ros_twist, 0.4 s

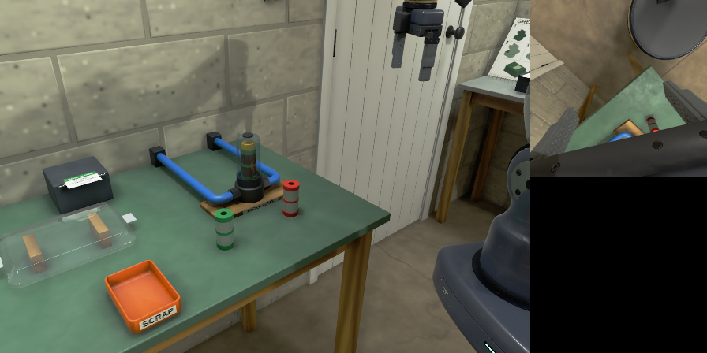R 82 -407 1098, 0 0 -100, 0 100 0, 110. Base. Camera 555 408 1305, -17 -87 -47, -98 19 -1

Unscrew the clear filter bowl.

twist: {linear: {x: 0.034, y: -0.002, z: -0.008}, angular: {x: 0.01, y: -0.01, z: -0.17}}
gripper: {position: 0.110}
cmd_vel: {linear: {x: 0.000, y: 0.000}, angular: {z: 0.000}}
